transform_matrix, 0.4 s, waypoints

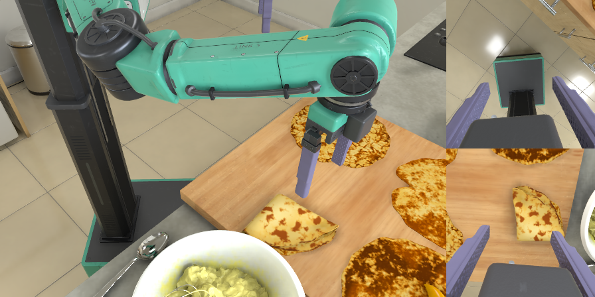R 435 -495 154, -2 1 -100, -73 -68 0, 78. L 389 -38 169, 0 0 -100, 0 -100 0, 80. Camera 292 -871 583, 0 71 -71, 100 -1 -1
right matrix: 0.685 -0.729 -0.017 0.435 -0.728 -0.685 0.013 -0.495 -0.021 0.004 -1.000 0.154; gripper: 0.078
left matrix: 1.000 0.000 -0.003 0.389 0.000 -1.000 0.002 -0.038 -0.003 -0.002 -1.000 0.169; gripper: 0.080

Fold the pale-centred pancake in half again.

right matrix: 0.685 -0.729 0.002 0.419 -0.729 -0.685 -0.001 -0.477 0.002 -0.001 -1.000 0.178; gripper: 0.080
left matrix: 1.000 0.000 -0.001 0.389 0.000 -1.000 0.001 -0.037 -0.001 -0.001 -1.000 0.169
